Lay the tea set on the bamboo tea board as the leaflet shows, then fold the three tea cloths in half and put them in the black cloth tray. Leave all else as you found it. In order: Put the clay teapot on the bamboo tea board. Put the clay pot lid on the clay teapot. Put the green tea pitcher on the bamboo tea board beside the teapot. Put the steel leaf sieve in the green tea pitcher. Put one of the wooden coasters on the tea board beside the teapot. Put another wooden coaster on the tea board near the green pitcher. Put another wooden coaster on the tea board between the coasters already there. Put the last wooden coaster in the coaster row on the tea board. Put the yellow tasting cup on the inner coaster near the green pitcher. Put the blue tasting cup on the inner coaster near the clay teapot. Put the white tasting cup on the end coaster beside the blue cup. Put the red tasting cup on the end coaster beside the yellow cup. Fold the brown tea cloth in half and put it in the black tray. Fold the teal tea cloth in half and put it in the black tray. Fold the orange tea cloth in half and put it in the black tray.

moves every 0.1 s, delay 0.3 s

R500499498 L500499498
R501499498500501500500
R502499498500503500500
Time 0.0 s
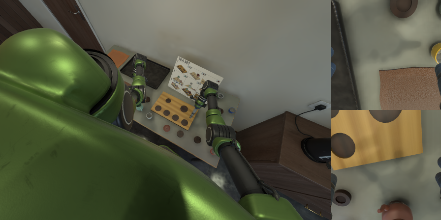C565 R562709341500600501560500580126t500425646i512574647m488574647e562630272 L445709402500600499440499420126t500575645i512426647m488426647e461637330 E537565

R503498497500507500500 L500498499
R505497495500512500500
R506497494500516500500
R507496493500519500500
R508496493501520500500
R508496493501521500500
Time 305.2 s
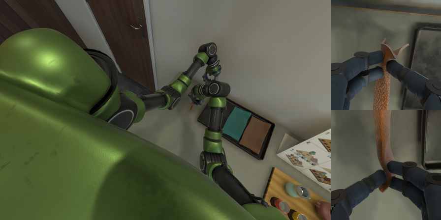C565 R549667339502599510581505441000t500493643i512510645m488509645e556649244 L579666378510599503580494440001t500508643i512490645m488491645e505632322 E537565

L500499498
hold
R500499499501500500500
hold
L500499499
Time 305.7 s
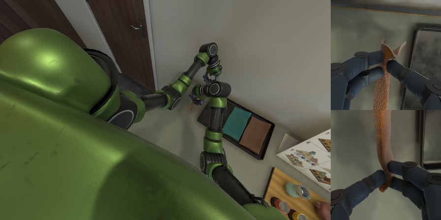C565 R549667338502599510581505441000t500493643i512510645m488509645e556649244 L579666378510599504580494440001t500508643i512490645m488491645e506632322 E537565

hold
hold
hold
hold
hold
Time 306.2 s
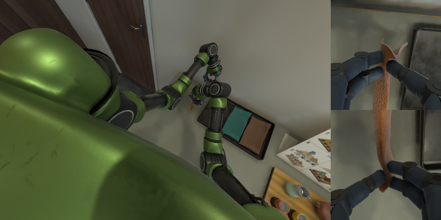C565 R549667338502599511581505441000t500493643i512510645m488509645e556649244 L580666378510599504580494440001t500508643i512490645m488491645e506632322 E537565

hold
hold
R500504499e500504501 L500504499e501503501
R500512499e500512501 L500512499e501511501
R500520499e500520501 L500520499e501519501
R500523499e500524502 L500523499e501524501
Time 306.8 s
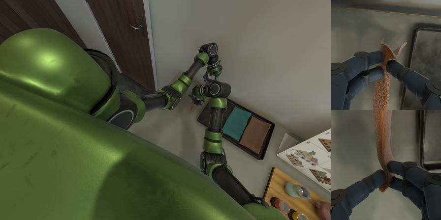C565 R549667338502599511581505441000t500493643i512510645m488509645e556649244 L580666378510599504580494440001t500508643i512490645m488491645e506632322 E537565

R500520499e500521502 L500520499e501521501
R499512499
hold
hold
hold
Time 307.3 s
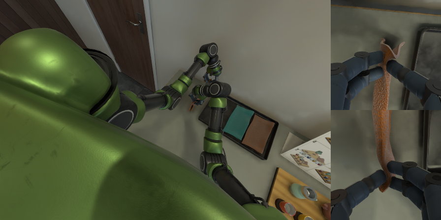C565 R549667338502599511581505441000t500493643i512510645m488509645e556648244 L580666378510599504580494440001t500508643i512490645m488491645e506631322 E537565

hold
hold
hold
hold
hold
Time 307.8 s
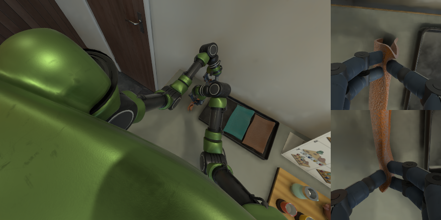C565 R549667338502599511581505441000t500493643i512510645m488509645e556649244 L580666378510599504580494440001t500508643i512490645m488491645e506632322 E537565

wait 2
R502499498 L501500498
R503499497 L502500497
R506499494500500499500 L506500495501500501500
R509499492 L509499492502500501500
R512500491499501498500 L512499490503500502500
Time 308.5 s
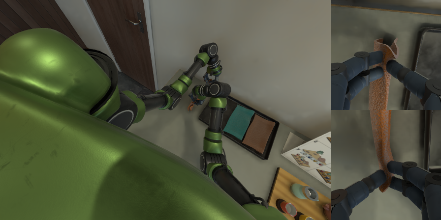C565 R549667338502599511581505441000t500493643i512510645m488509645e556649244 L580666378510599504580494440001t500508643i512490645m488491645e506632322 E537565

R514500490 L513499489503499502500
R514501490499501498500 L515500489503499502500
R514500489 L515500489503500502500
R514501489 L515501489503500502500
R514502489 L515502489
